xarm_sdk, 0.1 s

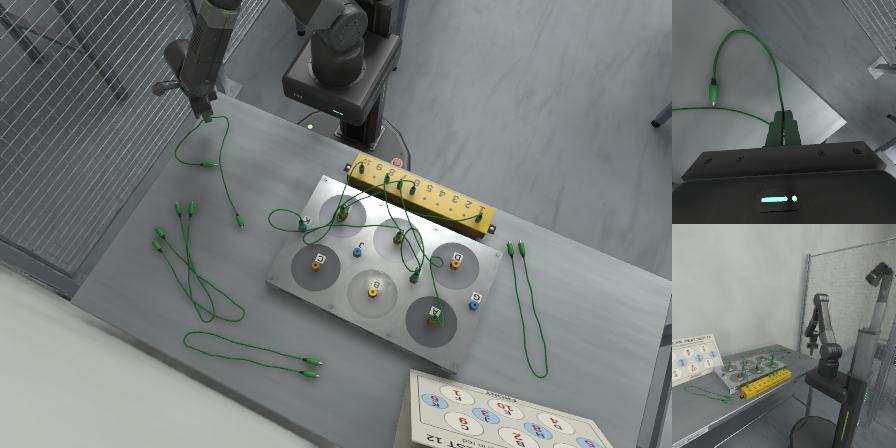R 366 -250 58, 1 -1 -100, -70 -71 -1, 2. Base. Camera 909 418 1195, -34 -17 -93, -44 90 0
arm.set_servo_cartesian([365.6, -250.5, 58.0, -179.7, -0.8, -44.6])
arm.set_gripper_position(17)
base.move(0.0, 0.0, 0.0)

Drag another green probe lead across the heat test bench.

arm.set_servo_cartesian([364.1, -252.0, 30.7, -180.0, 0.2, -44.6])
arm.set_gripper_position(3)
base.move(-0.1, 0.0, 0.0)
